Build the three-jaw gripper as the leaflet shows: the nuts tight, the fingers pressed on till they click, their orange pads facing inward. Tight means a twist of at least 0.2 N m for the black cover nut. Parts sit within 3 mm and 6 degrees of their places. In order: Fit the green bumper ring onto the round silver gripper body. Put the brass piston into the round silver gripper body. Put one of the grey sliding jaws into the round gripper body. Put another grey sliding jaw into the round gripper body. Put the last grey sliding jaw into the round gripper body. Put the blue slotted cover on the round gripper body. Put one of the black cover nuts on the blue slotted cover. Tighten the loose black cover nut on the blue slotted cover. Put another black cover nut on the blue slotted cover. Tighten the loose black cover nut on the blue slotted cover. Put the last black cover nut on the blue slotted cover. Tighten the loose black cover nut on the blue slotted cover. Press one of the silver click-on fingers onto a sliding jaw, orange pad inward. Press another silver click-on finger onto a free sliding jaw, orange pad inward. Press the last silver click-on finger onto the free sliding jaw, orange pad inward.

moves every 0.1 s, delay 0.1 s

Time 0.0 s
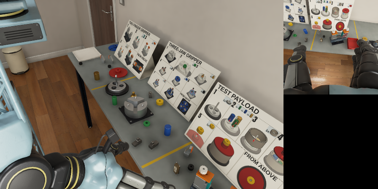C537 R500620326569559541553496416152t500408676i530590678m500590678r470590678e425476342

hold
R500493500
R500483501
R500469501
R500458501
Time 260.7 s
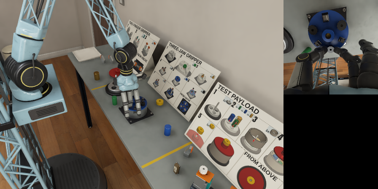C537 R484675461500600500531500405016t500478676i530595676m500518677r470596676e424509481

R502499500500513500500
R502499500500510500500
R501499500501505500500
hold
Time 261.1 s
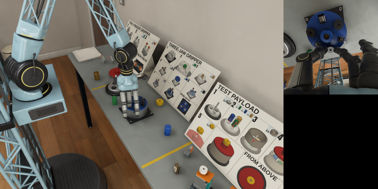C537 R484675461500600500520500402016t500479675i530595676m500518677r470596676e424510482

hold
R500499500500506500500
R500499500500511500500
R500499500500509500500
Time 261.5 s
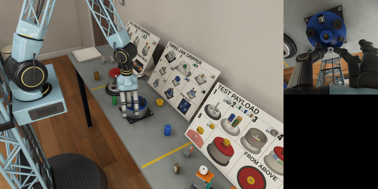C537 R484675461500600500517500401016t500479675i530595676m500518677r470596676e424510482

hold
R501499499
R500499500
Rt500523490m500467483r500499500
R500499499t500508497m500488496
Rt500499500m500500501r500501500
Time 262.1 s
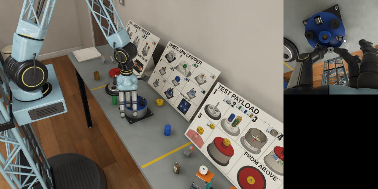C537 R484675461500600500509500400016t500479675i530595676m500518678r470595676e424510484

Rm500501500r500501500
hold
Rt500500499m500500499
Rt500498499m500502499
Rt500497499m500503499
Rt500497500m500503500
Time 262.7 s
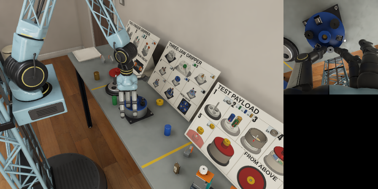C537 R484675461500600500509500400022t500475675i530595676m500521678r470596676e424510483

Rt500498500i500502499r500502499
R500500501t500500501i500515492m500502501r500515492
Ri500520489r500521487
Ri500520488r500519487
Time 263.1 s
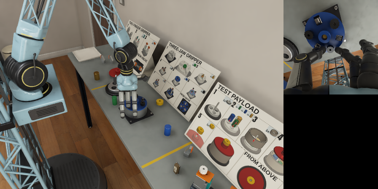C537 R484675461500600500509500400027t500473675i530599674m500523678r470601674e424510483

Ri500514490m500501500r500513490
hold
Ri500505496r500505496
Rt500499500i500505496r500503497
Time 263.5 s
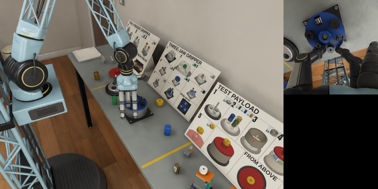C537 R484675461500600500509500400028t500473676i530619662m500525678r470621660e424510483

Rr500502498
R500500499i500502498r500501498
Ri500502498r500503497
Rr500503497
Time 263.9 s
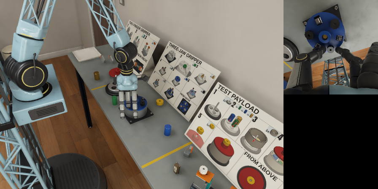C537 R484675461500600500509500400028t500473676i530623659m500525678r470621661e424510483

Ri500503497r500503497
hold
R500500500500495500500r500503497
R500500500500487500500i500504496r500503497
R500499500500479500500r500506494
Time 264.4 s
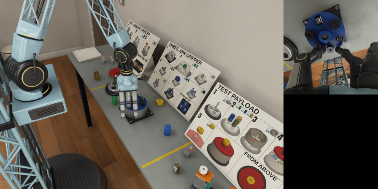C537 R484675461500600500511500401029t500473676i530622660m500525678r470618662e424510483

R500499500500475500500r500507494
R500498500500473500500
R500499500500472500500r500505496
R500500500500474500500r500503497
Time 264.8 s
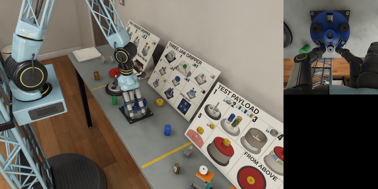C537 R484675461500600500548500412029t500473676i530622659m500525678r470623659e424508478

R500501500500479500500
R500501500500487500500t500504500i500503497m500497500r500501499
R500501500500494500500t500505500m500495500
Rt500505500m500495500
